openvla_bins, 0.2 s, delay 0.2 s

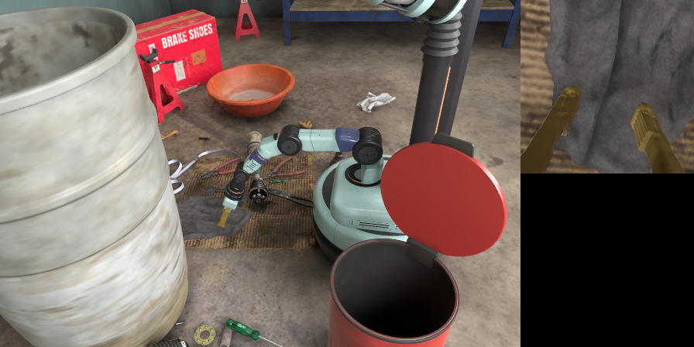R -128 152 1459, -32 70 64, 18 -61 77, 55. Camera 1041, -8 -79 -61

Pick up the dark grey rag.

128 132 131 128 128 128 141
